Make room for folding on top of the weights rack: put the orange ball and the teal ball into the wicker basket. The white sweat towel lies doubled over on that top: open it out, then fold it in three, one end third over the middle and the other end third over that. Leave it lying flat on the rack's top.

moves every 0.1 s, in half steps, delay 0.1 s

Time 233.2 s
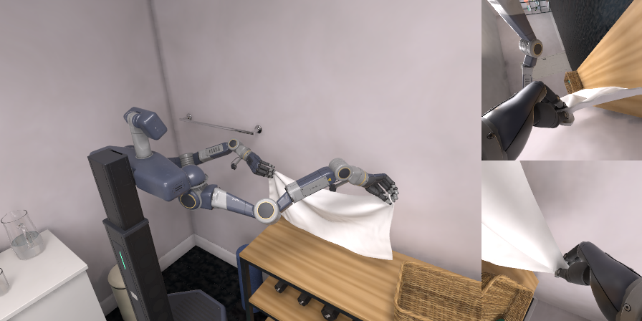C525 R628660483559564451564500577000t517545625i524557627m504551625r488547622l472549609e513656474 L526669568587550493508500600000t516460625i522448626m503451625r488453622l472451610e416665617

hold
hold
hold
hold
hold
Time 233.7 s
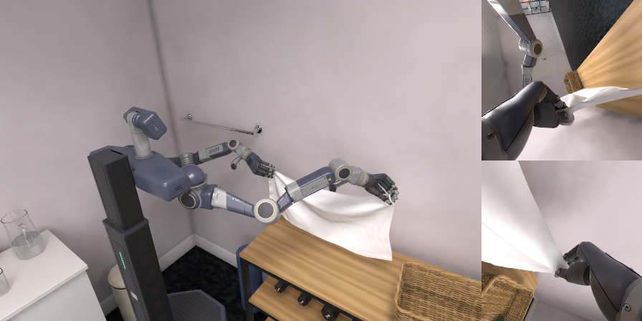C525 R628661483559564451564500577000t517545625i524557627m504551625r488547622l472549609e513656474 L526670568587550493508500600000t516460625i522448626m503451625r488453622l472451610e416665617

hold
hold
R501502502499500498500 L499502506
R504506505498500497500 L503506510
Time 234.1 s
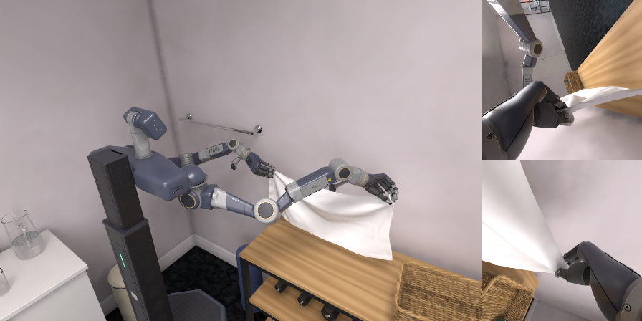C525 R628661483559563451564500577000t517545625i524557627m504551625r488547622l472549609e513656474 L527670568587550493508500600000t516460625i522448626m503451625r488453622l472451610e416666617

R507510507498500497500 L505510511
R510510507496500495500 L507510513
R510510507496500495500 L508512514
R510512507496500495500 L508512514
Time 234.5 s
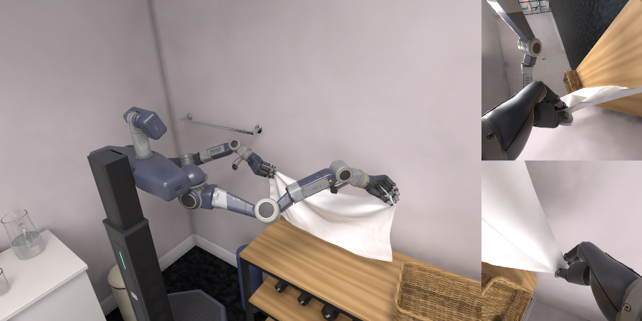C525 R631664485561561449564500577000t517545625i524557627m504551625r488547622l472549609e514657476 L529672571587550493508501600000t516460625i522448626m503451625r488453622l472451610e417666615

R511514509496498495500 L511512515
R511514509495498494500 L512512516500498500500
R513514508495500494500 L510510517
R512512506496500495500 L509510516
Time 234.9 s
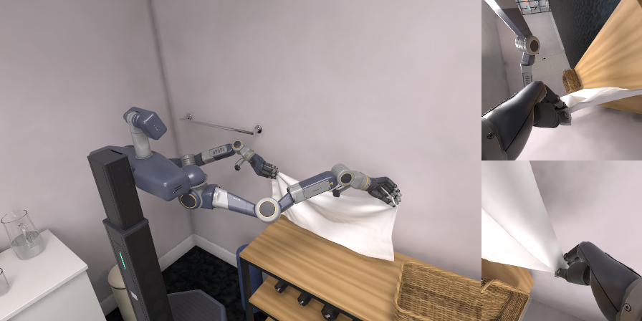C525 R635667487564557448563500577000t517545625i524557627m504551625r488547622l472549609e514658479 L532676575586550493507501600000t516460625i522448626m503451625r488453622l472451610e418667614

R510512507496500495500 L508510514
R509510506496500495500 L506510515
R506510505498500497500 L505508514
R505506506498500497500 L504506509
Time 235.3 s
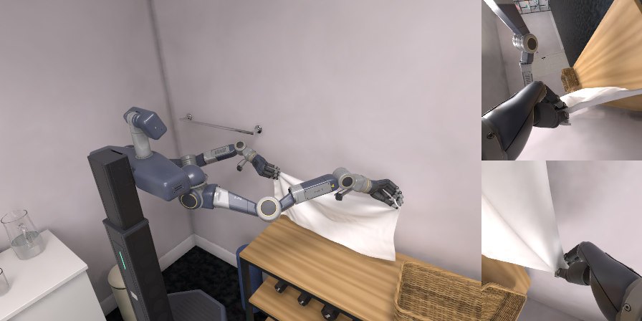C525 R638670488565554446563500577000t517545625i524558627m504551625r488547622l472549609e515658482 L534678578586550493507501600000t516460625i522448626m503451625r488453622l472451610e419667612

R501504504
hold
hold
L496498501
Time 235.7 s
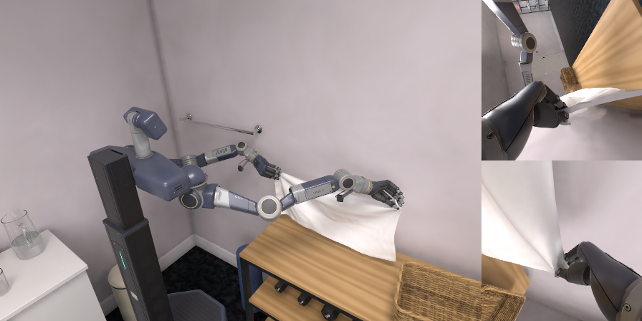C525 R639671489566553446563500577000t517545625i524558627m504551625r488547622l472549609e515658483 L535679579586550493507501600000t516460625i522448626m503451625r488453622l472451610e420667612

hold
hold
hold
hold
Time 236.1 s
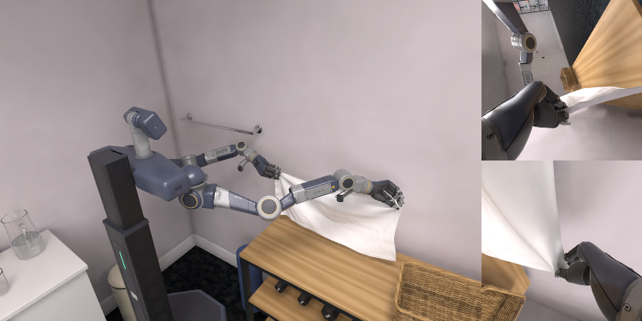C525 R638671489566553446563500577000t517545625i524558627m504551625r488547622l472549609e515658483 L535679579586550494507500600000t516460625i522448626m503451625r488453622l472451610e420667612

hold
hold
hold
hold
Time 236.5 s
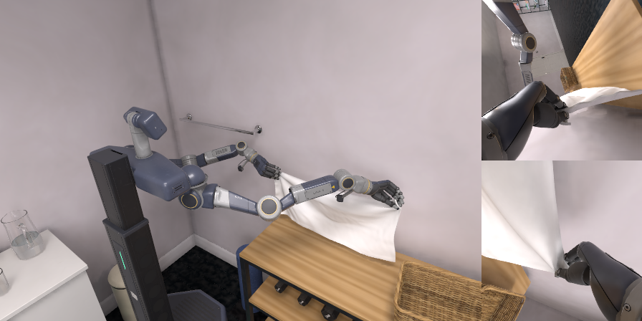C525 R638671489566553446563500577000t517545625i524558627m504551625r488547622l472549609e515658483 L535679579586550494507500600000t516460625i522448626m503451625r488453622l472451610e420667612

hold
hold
hold
hold
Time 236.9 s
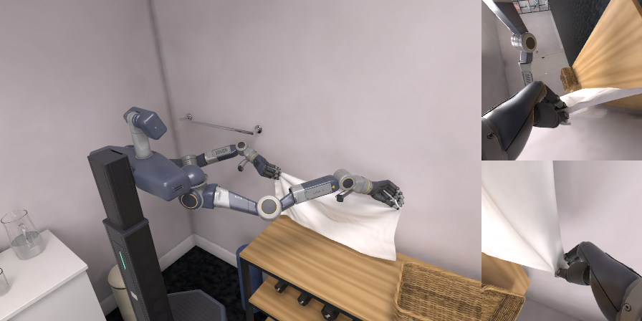C525 R638671489566553446563500577000t517545625i524558627m504551625r488547622l472549609e515658483 L535679579586550494507500600000t516460625i522448626m503451625r488453622l472451610e420667612

hold
hold
hold
hold
